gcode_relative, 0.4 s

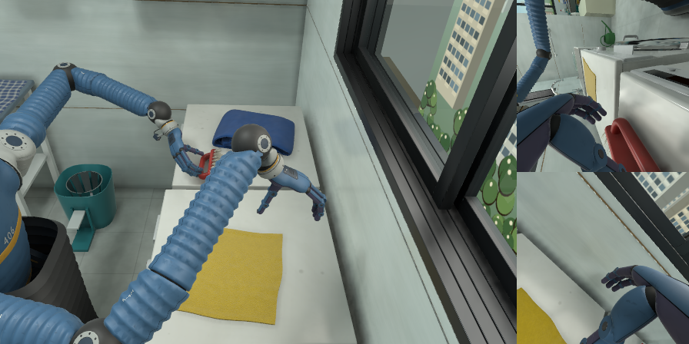R 883 -66 278, 0 0 -100, 100 0 0, 116, tips 15 -27 139, 23 111 142, 6 111 142, -11 111 137. L 616 411 54, 75 -3 -66, 6 100 2, 103, tips 15 22 140, 23 -96 142, 6 -96 142, -10 -97 137. Camera 749 -801 996, 6 78 -63, 100 -4 4

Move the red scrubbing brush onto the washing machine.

T1 G91 G1 X0.0 Y0.1 Z0.0
T2 G91 G1 X0.7 Y-9.3 Z-0.3 A-0.2 B1.0 C0.0 S73.1
T2 M100 (thumb) -0.8 -12.7 0.2
T2 M100 (index) 0.0 14.7 0.0
T2 M100 (middle) -0.1 14.4 0.0
T2 M100 (ring) 0.0 13.5 0.0
